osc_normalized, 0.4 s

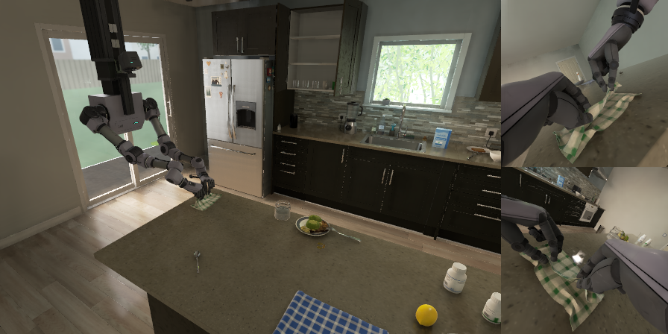R 691 -33 51, 9 25 -96, 86 47 20, 0, tips 15 39 125, 21 52 126, 5 50 126, -12 43 56, -28 40 51. L 670 55 34, 45 -49 -75, -71 32 -63, 5, tips 15 -38 125, 21 -57 126, 5 -59 125, -11 -41 66, -27 -37 60. Base. Camera 1689 -1182 852, -45 81 -37, 87 49 0

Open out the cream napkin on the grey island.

[0.000, 0.000, 0.000, 0.000, 0.000, 0.000, 0.99, 0.000, 0.000, 0.000, 0.000, 0.000, 0.000, 0.000, 0.000, 0.000, 0.000, 0.000, 0.000, 0.000, 0.000, 0.000, -0.013, 0.008, -0.013, 0.000, 0.000, 0.000, 1.00, 0.000, -0.040, -0.005, -0.004, 0.048, -0.004, 0.000, 0.040, 0.001, 0.000, 0.000, 0.000, 0.000, 0.000, 0.000, 0.000, 0.000, 0.000]
